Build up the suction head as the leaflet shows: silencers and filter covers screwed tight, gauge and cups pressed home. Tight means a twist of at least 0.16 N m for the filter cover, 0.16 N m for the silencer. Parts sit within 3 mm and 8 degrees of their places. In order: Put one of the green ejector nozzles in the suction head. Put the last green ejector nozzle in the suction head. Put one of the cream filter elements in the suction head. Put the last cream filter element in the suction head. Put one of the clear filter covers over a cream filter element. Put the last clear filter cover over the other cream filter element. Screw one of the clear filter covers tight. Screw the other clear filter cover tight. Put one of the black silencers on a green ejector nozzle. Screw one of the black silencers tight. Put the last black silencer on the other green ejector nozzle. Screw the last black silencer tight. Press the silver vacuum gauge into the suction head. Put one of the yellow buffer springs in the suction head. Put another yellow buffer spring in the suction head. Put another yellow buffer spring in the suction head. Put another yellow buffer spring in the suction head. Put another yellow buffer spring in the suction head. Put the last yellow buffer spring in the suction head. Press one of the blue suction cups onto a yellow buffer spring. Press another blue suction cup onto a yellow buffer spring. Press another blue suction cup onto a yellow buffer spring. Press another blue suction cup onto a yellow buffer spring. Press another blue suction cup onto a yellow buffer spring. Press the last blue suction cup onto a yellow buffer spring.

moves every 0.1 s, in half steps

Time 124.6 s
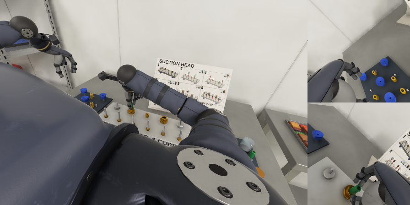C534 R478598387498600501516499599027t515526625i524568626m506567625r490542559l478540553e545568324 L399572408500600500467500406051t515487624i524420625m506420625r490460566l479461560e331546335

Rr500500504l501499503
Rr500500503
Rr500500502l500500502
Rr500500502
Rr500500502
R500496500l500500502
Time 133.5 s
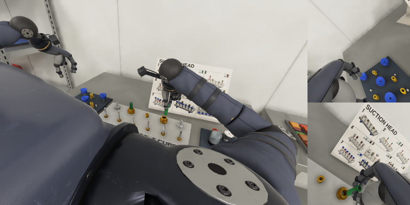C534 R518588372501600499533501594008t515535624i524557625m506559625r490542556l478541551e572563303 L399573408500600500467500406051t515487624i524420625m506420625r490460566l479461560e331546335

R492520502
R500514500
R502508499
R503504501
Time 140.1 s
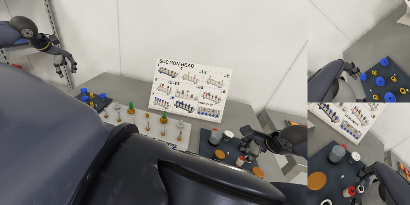C534 R593607329500600500533500594033t515523624i524571625m506570625r490540566l479539560e586532230 L399572408500600500467500406051t515487624i524420625m506420625r490460566l479461560e331546335

R500538500
R500536500
R500522500
hold
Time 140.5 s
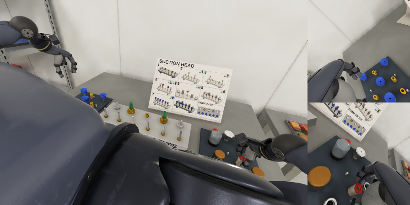C534 R593615329500600500533500594033t515523624i524571625m506570625r490540566l479539560e587534232 L399572408500600500467500406051t515487624i524420625m506420625r490460566l479461560e331546335

hold
Rt500503500i500497500m500496500
Rt500504500i500496500m500495500
Ri500496501m500495500
Rt500503501i500496501m500495500
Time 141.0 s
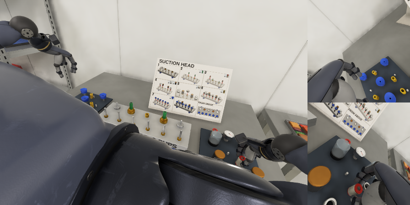C534 R593615329500600500533500594026t515526624i524568625m506566625r490540566l479539560e587534232 L399572408500600500467500406051t515487624i524420625m506420625r490460566l479461560e331546335

Rt500503501i500495500m500495500
Rt500504500i500493499m500495500
Rt500505500i500493500m500495500
Rt500501500i500494500m500500499
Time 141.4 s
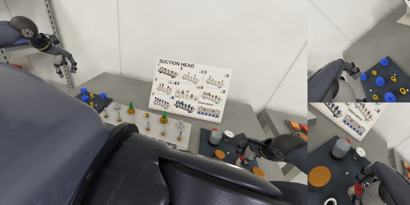C534 R592615329500600500533500594018t515528625i524561626m506561626r490540566l479539560e587534232 L399572408500600500467500406051t515487624i524420625m506420625r490460566l479461560e331546335

R500498500t500503499i500499499m500498499
R500490500t500509497i499498498m500496498r500500498l500500499
R500476500r500500497l501500497
R498460501t501508498r500500497
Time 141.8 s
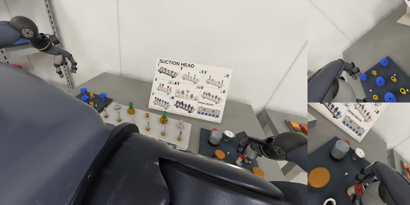C534 R592612329500600500533500594017t515529624i524561625m506561625r490540565l479539559e587533232 L399572408500600500467500406051t515487624i524420625m506420625r490460566l479461560e331546335

R497452499i499497499r500500497l501500497
R499456498r500500497
R500468500r500500497l500500498
R501484502r500500497l500500498
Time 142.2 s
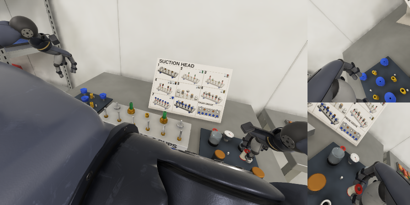C534 R592603329500600500533500594017t515529624i523561625m506561625r490540561l479539555e586530229 L399572408500600500467500406051t515487624i524420625m506420625r490460566l479461560e331546335

hold
Rr500501498l500501498
hold
R496498501
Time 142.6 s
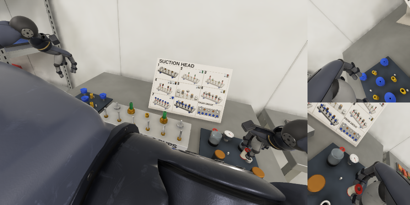C534 R592603329500600500533500594017t515529624i523561625m506561625r490540558l478540553e586530229 L399572408500600500467500406051t515487624i524420625m506420625r490460566l479461560e331546335

R485486507t500507498r500502499l500501499
R471474516
R444468529500496500500
R419466541500492500500
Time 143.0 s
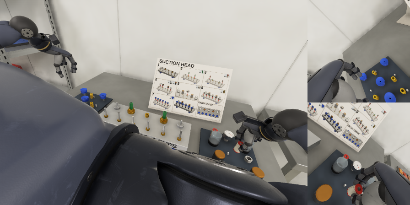C534 R583597334500600500531500595017t515529624i523561625m506561625r490542557l478541552e587532231 L399572408500600500467500406051t515487624i524420625m506420625r490460566l479461560e331546335

R406468547500492500500
R404470548500492500500t500508498i500496499m500495498
R404474548500492500500t500509498r499501499e512556576
R404480548500492500500t500510498i499495499m500494498l500501499e507554588
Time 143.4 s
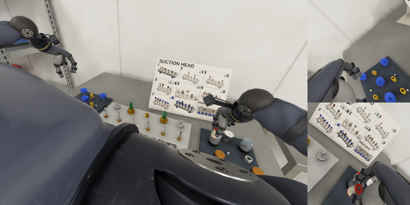C534 R562591344500600500526500597017t515529624i524561625m506561625r490543557l478541552e590544244 L399572408500600500467500406051t515487624i524420625m506420625r490460566l479461560e331546335

R402480549500492500500i499496499e500554599
R402482547498492501500r500500499e494550605
R402482547500492500500
R400482547500492500500
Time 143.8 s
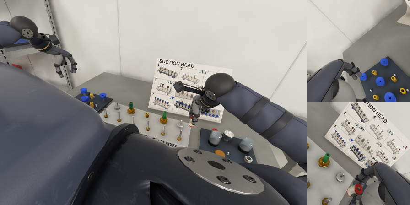C534 R544588353500600500521500598016t515529624i524561625m506561626r490543556l478542551e588555267 L399572408500600500467500406051t515487624i524420625m506420625r490460566l479461560e331546335

R398484550500492500500
R398488550500492500500
R400490547500492500500
R402488547500492500500
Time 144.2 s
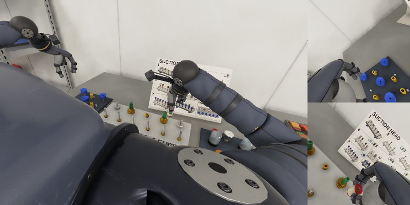C534 R519585365500600500514500599016t515529624i524561625m506561626r490543556l478542551e579561292 L399572408500600500467500406051t515487624i524420625m506420625r490460566l479461560e331546335

R402488547501494502500e440504595
R401490545501494502500e436498588
R402492547502492499500e430496584
R402496547502492499500
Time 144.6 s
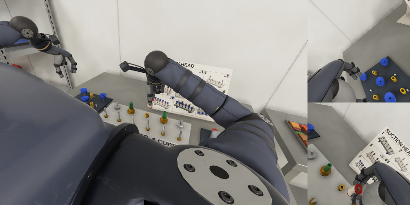C534 R500583374500600500510500600016t515529624i524561625m506561626r490543556l478542551e565561312 L399572408500600500467500406051t515487624i524420625m506420625r490460566l479461560e331546335

R400498547500492500500
R400500547500492500500
R398502548503492501500
R398504548503492501500
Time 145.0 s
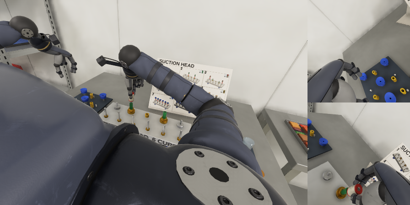C534 R475583386500600500503500600016t515529624i524561625m506561626r490543556l478542551e546561327 L399572408500600500467500406051t515487624i524420625m506420625r490460566l479461560e331546335

R400514547502492499500e414492540
R409526542500494500500e422492532
R440532528501496502500
R475532512
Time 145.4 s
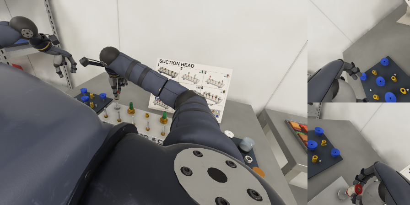C534 R459588394501600499499501600016t515529624i524561625m506561626r490543556l478542551e530559334 L398573408500600500467500406051t515487624i524420625m506420625r490460566l479461560e331546335

R497524503
R504514499t501507498i500497499m500496498
R502508499
R499506498r500500501l501499501
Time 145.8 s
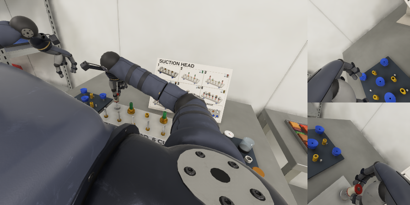C534 R459591394500600500499500600017t515529624i524560625m506561625r490543556l478542551e530562333 L399572408500600500467500406051t515487624i524420625m506420625r490460566l479461560e331546335

Ri499498499
R500500500
hold
hold
hold
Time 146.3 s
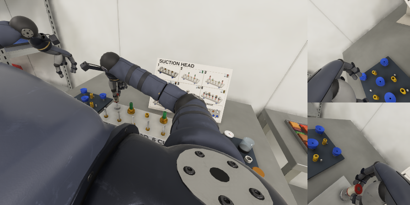C534 R459592394500600500499500600017t515529624i524561625m506561625r490543557l478541552e530562333 L399572408500600500467500406051t515487624i524420625m506420625r490460566l479461560e331546335

hold
R501498497
hold
hold
hold
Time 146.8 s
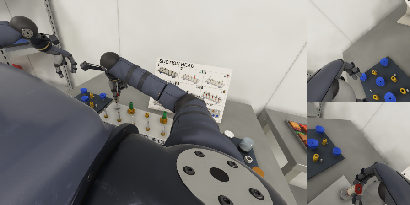C534 R459591394500600500499500600017t515529624i524561625m506561625r490543557l478541552e530562333 L399572408500600500467500406051t515487624i524420625m506420625r490460566l479461560e331546335

R499502498501500496500
R499502498502500493500
R499502498504500492500
R499502498
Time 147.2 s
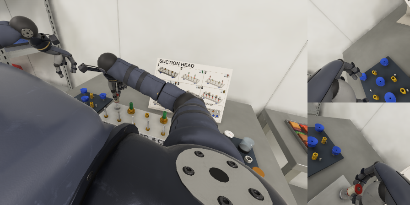C534 R459592394504600502499498600017t515529624i524561625m506561625r490543557l478541552e529561333 L399572408500600500467500406051t515487624i524420625m506420625r490460566l479461560e331546335

R499500498503500495500
R499500498
R497502499
R499506498
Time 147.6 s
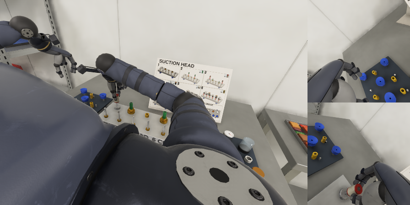C534 R459592393506600502499498600017t515529624i524561625m506561625r490543557l478541552e528561334 L399572408500600500467500406051t515487624i524420625m506420625r490460566l479461560e331546335

R500508500
R502508499
R502508499
R500508500
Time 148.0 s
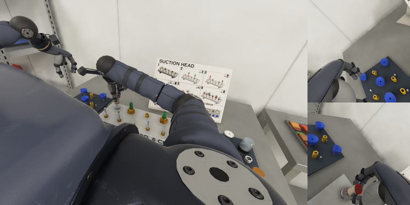C534 R459594393506600502499498600017t516529624i524561625m506561625r490543557l478541552e528562333 L399572408500600500467500406051t515487624i524420625m506420625r490460566l479461560e331546335

hold
hold
hold
R502508499
R502516499
